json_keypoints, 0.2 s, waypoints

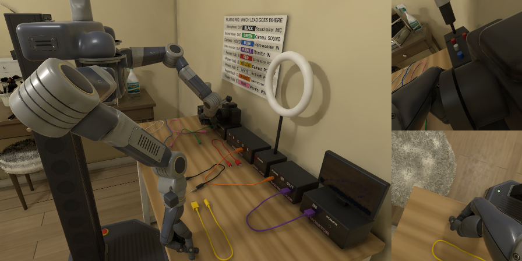R 252 -495 26, 61 -35 -71, -77 -3 -64, 0, tips 30 55 118, 19 39 120, 6 45 63, -10 43 56, -22 42 51. L 565 203 27, 26 3 -97, 13 -99 0, 14, tips 19 -26 106, 17 -66 107, 6 -44 65, -10 -42 57, -22 -41 51. Base. Camera 131 -900 567, 27 87 -43, 96 -29 0
{"right": {"points": [178.7, -452.6, 110.7, 259.4, -494.8, 32.0, 244.1, -495.4, 19.1], "thumb": [29.9, 55.1, 118.3], "index": [18.9, 38.8, 120.3], "middle": [6.4, 44.9, 62.9], "ring": [-10.1, 42.9, 56.1], "little": [-21.8, 41.6, 50.7]}, "left": {"points": [534.0, 199.1, 143.3, 567.1, 186.3, 27.4, 562.6, 220.3, 27.4], "thumb": [18.6, -25.6, 106.2], "index": [17.5, -66.2, 107.4], "middle": [6.5, -43.8, 65.4], "ring": [-10.1, -41.7, 57.5], "little": [-22.2, -41.0, 51.5]}, "base": [0.0, 0.0, 0.000]}

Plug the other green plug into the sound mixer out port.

{"right": {"points": [178.5, -452.6, 110.7, 259.2, -494.9, 32.0, 243.9, -495.5, 19.1], "thumb": [21.6, 77.1, 104.8], "index": [24.5, 14.5, 102.5], "middle": [6.3, 44.7, 63.1], "ring": [-10.7, 43.0, 55.4], "little": [-21.1, 41.8, 51.3]}, "left": {"points": [533.8, 198.5, 144.7, 567.1, 185.6, 28.9, 562.5, 219.8, 28.9], "thumb": [17.6, -26.6, 106.2], "index": [17.5, -67.2, 107.4], "middle": [6.5, -42.8, 72.4], "ring": [-10.1, -40.7, 60.5], "little": [-22.2, -40.0, 55.5]}, "base": [0.1, 0.0, 0.000]}
